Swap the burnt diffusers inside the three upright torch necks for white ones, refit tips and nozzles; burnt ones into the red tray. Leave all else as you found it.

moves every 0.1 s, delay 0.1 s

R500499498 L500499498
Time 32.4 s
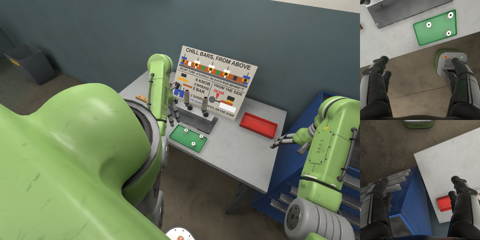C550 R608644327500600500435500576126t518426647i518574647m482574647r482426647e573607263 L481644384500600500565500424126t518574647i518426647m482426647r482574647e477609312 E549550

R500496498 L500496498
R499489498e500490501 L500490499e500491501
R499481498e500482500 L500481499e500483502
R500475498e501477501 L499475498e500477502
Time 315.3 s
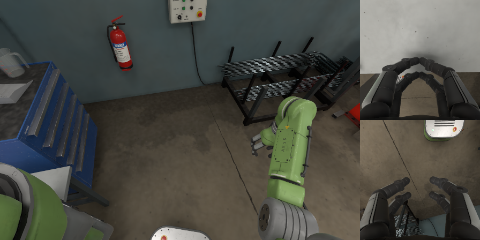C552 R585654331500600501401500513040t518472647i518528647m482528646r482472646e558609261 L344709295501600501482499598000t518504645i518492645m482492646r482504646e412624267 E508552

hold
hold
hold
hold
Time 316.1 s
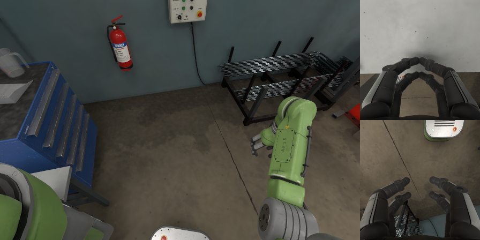C552 R585654331500600501401500513040t518472647i518528647m482528646r482472646e558609261 L344709295501600501482499598000t518504645i518492645m482492646r482504646e412624267 E508552

hold
hold
hold
E510500
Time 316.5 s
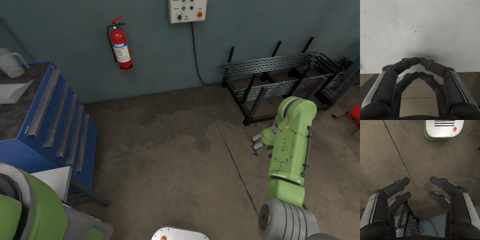C552 R585654331500600501401500513040t518472647i518528647m482528646r482472646e558609261 L344709295501600501482499598000t518504645i518492645m482492646r482504646e412624267 E508552

E533499
E565498
E598496
E623495
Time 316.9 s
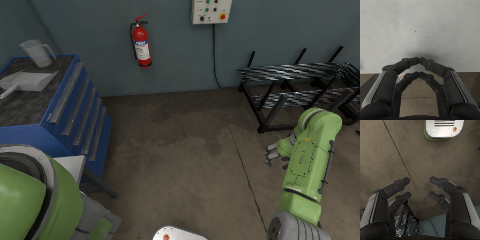C552 R600654315500600501405500530040t518472647i518528647m482528646r482472646e562609251 L357709320501600501499499600000t518504645i518492645m482492646r482504646e419625280 E518552

E636495
E635495
E620496
E591497
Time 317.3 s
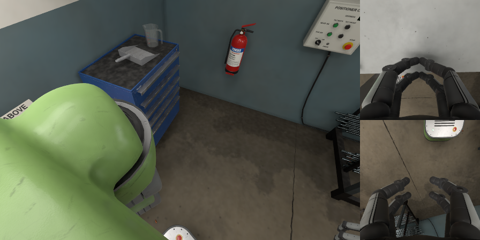C551 R628654246501600501436500577040t518472647i518528647m482528646r482472646e562610212 L427710382501600501553499585000t518504645i518492645m482492646r482504646e458625315 E550550

E555498
hold
hold
hold
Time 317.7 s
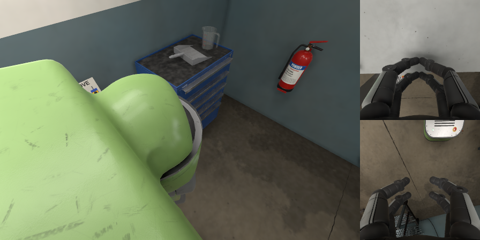C550 R628654213501600500457500590040t518472647i518528647m482528646r482472646e555610197 L466710395501600500573499569000t518504645i518492645m482492646r482504646e480625322 E565550

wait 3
L499498499
L499497499500499500500t500498499i500503499m500508497r500492497
L499497499500497500500t500497499i500504498m500509496r500490496
L500497499500496500500i500505498m500510496
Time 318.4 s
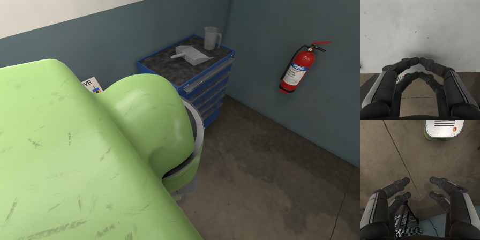C550 R628654213501600500457500590040t518472647i518528647m482528646r482472646e555610197 L467710395501600500573499569000t518504645i518492645m482492646r482504646e480625323 E565550

L500496499500495500500t500499499i500503499m500507497r500494496
L499495499501494500500t500503501i500500501m500501499r500501499
L499494499501492500500t500507501i500497502m500497500r500507500
L499494499500491500500t500506501
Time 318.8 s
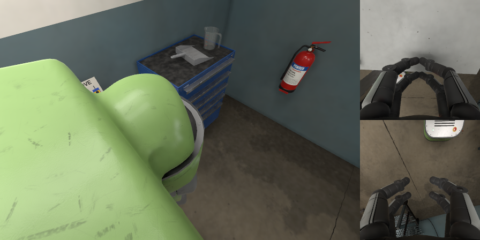C550 R628654213501600500457500590040t518472647i518528647m482528646r482472646e555610197 L466708395501600501567499574000t518505645i518491645m482492646r482505646e480625322 E565550

L499493500500489500500t500506501i500496501m500495501r500507501
L498491500500488500500r500504500
L498491499500487500500t500505500i500495500m500495500r500505500
L498490500500485500500t500502500i500498500m500497500r500503500
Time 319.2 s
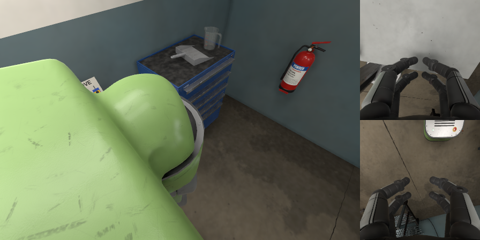C550 R628654213501600500457500590040t518472647i518528647m482528646r482472646e555610197 L466705395501600501554499584010t518513647i518487647m482488647r482512647e480625321 E565550

L499490499500484499500t500505500i500495500m500494500r500506500
L499489499500483500500t500502500i500497500m500497500r500503500
L498488500500482500500t500506500i500493500m500493500r500506500
L498487500500481500500t500502500i500497500m500498500r500502500
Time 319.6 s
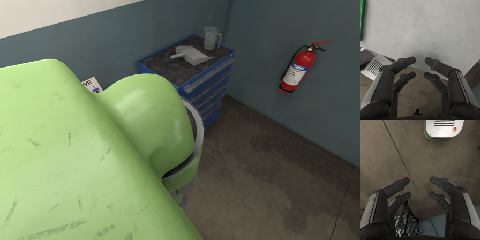C550 R628654213501600500457500590040t518472647i518528647m482528646r482472646e555610197 L466701395501600501533498594019t518517647i518483647m482483647r482517647e480625320 E565550

L498487500500481500500t500507500i500493500m500493500r500507500
L497488500500481500500t500502500i500498500m500498500r500503500
L497488499499481500500t500507500i500493500m500493500r500507500
L498488499499482500500t500502500i500498500m500497500r500503500
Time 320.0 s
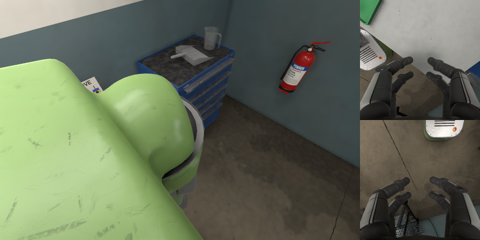C550 R628655213501600500457500590040t518472647i518528647m482528646r482472646e555610197 L465696396500600502504498600030t518523647i518477647m482477647r482523647e480624320 E565550

L499487500500482500500t500507500i500493500m500493500r500507500
L499488499500481500500t500502500i500498500m500498500r500502500
L498488499500481500500t500507500i500493500m500493500r500507500
L498488500500481500500t500502500i500497500m500498500r500502500
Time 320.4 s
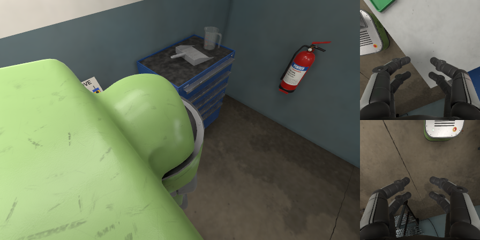C550 R628654213501600500457500590040t518472647i518528647m482528646r482472646e555610197 L464691396500600502476499597041t518529647i518472647m482472647r482528647e480624320 E565550

L499488500500481500500t500507500i500493500m500493500r500507500
L499487500500481500500t500502500i500497500m500497500r500502500
L498488500500481500500t500507500i500493500m500493500r500507500
L498488499500481499500t500502500i500498500m500497500r500503500
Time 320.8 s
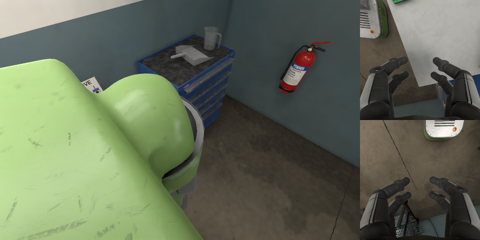C550 R628654213501600500457500590040t518472647i518528647m482528646r482472646e555610197 L464686397499600502449498586053t518535647i518466647m482466647r482534647e480623320 E565550

L498487499500482500500t500507500i500493500m500493500r500508500
L498487499500482500500t500502500i500497500m500497500r500503500
L498488500500481500500t500507500i500493500m500493500r500507500
L497488500500481500500t500502500i500497500m500497500r500502500
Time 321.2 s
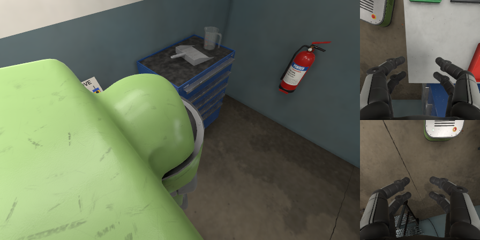C550 R628654213501600500457500590040t518472647i518528647m482528646r482472646e555610197 L463681397499600502426498568064t518540647i518461647m482461647r482540647e480622320 E565550

L498488500500481500500t500507500i500493500m500493500r500507500
L498488500500481500500t500502500i500497500m500497500r500503500
L498488500500481500500t500507500i500492500m500493500r500508500
L498487499500481500500t500502500i500497500m500497500r500503500
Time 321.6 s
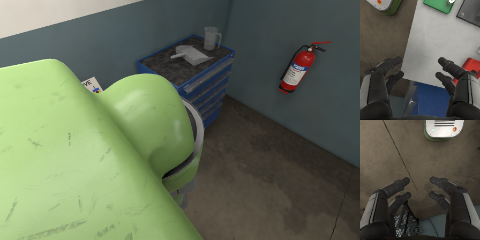C550 R628654213501600500457500590040t518472647i518528647m482528646r482472646e555610197 L462676398499600502410498543075t518546647i518455647m482455647r482545647e480621321 E565550

L498487499500482499500t500507500i500493500m500492500r500507500
L498487499500482499500t500503500i500497500m500497500r500503500
L498487500500481500500t500507500i500493500m500493500r500507500e499493504
L498487499499481500500t500501500i500498500m500498500r500502500
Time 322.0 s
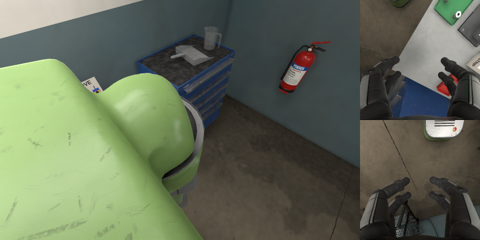C550 R628654213501600500457500590040t518472647i518528647m482528646r482472646e555610197 L462671398499600501401499516087t518552647i518449647m482448647r482551647e479620322 E565550

L499487499499481500500t500506500i500494500m500494500r500507500
L499488499500481500500t500501500i500498500m500498500r500502500
L499488500500482500500t500507499i500493499m500493499r500506499
L498488499500483500500t500502499i500498499m500498499r500502499
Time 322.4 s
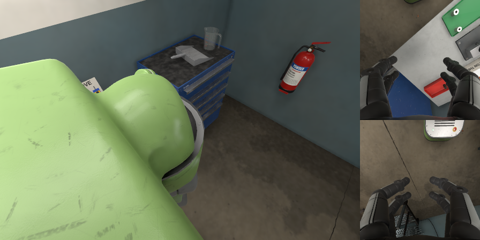C550 R628655213501600500457500590040t518472647i518528647m482528646r482472646e555610197 L461666398498600500401498487097t518557647i518444647m482444647r482557647e479619324 E565550

L498488499500484500500t500507500i500493500m500493500r500507500
L498490500500485500500t500501500i500499500m500499500r500501500
L498491500500486500500t500505500i500495500m500495500r500505500
L498492499500487500500t500501500i500499500m500499500r500501500
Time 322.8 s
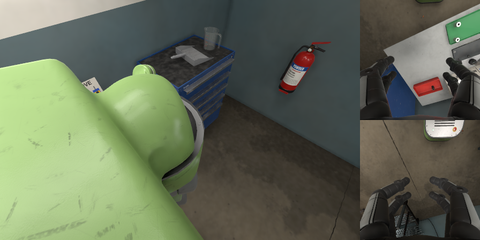C550 R628655213501600500457500590040t518472647i518528647m482528646r482472646e555610197 L461662399498600500407498463109t518562647i518438647m482438647r482562647e478617325 E565550

L498492499500489500500t500506500i500493500m500493500r500507500
L498493499500491500500t500501500i500498500m500499500r500502500
L499494499500492500500t500505500i500494500m500494500r500506500
L499495499500493500500t500501500i500499500m500499500r500501500
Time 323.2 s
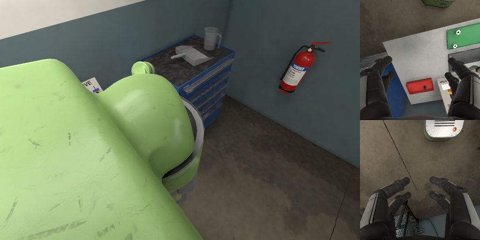C550 R628655213501600500457500590040t518472647i518528647m482528646r482472646e555610197 L460659399498600500415498447118t518567646i518433647m482433647r482567647e478616326 E565550

L499496499500494500500t500507500i500494500m500494500r500506500
L499497499500496500500m500495500
L499497499500497500500m500496500
hold
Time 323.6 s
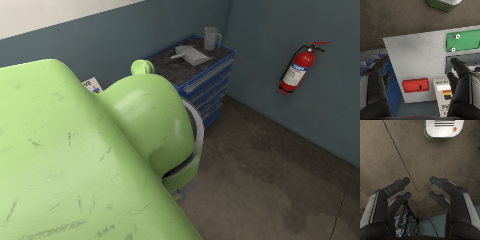C550 R628655213501600500457500590040t518472647i518528647m482528646r482472646e555610197 L460657399498600499420498440126t518573646i518427647m482427647r482573647e478616327 E565550

hold
hold
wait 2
L500499497
hold
